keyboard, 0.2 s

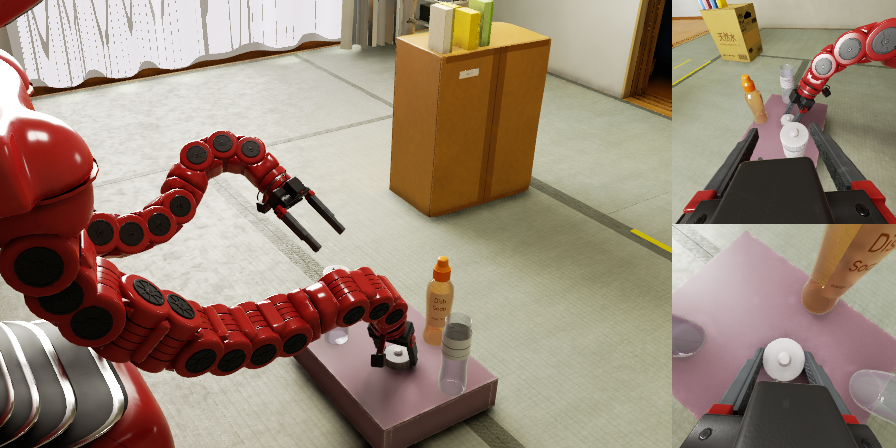R 135 1003 1231, 19 88 43, 91 0 -40, 56. L -12 786 1340, 69 54 -47, -56 0 -83, 75. Camera 1100, 0 49 87, 100 -1 0

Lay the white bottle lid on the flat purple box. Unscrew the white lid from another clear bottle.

R> z19
